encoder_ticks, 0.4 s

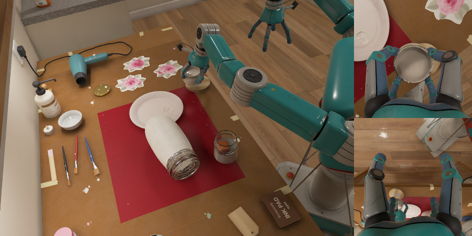R joints 123 56 -67 104 123 -103 -9, 391 -126 967, 0 0 -100, 0 100 0, 126, tips 0 -73 123, 72 0 123, 0 72 123, -72 0 123. L joints 113 16 -76 42 -95 84 10, 657 3 828, 33 2 -95, 72 -66 24, 69, tips 0 43 123, 43 0 123, 0 -39 123, -39 0 123. Torso joints 205. Camera 245 872 1587, 36 -59 -72, -90 -42 -10
3452,2686,1290,3230,3451,872,1949,126,0,-73,123,72,0,123,0,72,123,-72,0,123,3334,2227,1180,2528,965,3003,2158,69,0,43,123,43,0,123,0,-39,123,-39,0,123,205

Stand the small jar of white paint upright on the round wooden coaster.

3452,2687,1290,3231,3451,872,1950,126,0,-73,123,72,0,123,0,72,123,-72,0,123,3329,2190,1176,2527,959,2980,2170,55,0,23,118,13,0,115,0,-10,114,-10,0,114,205
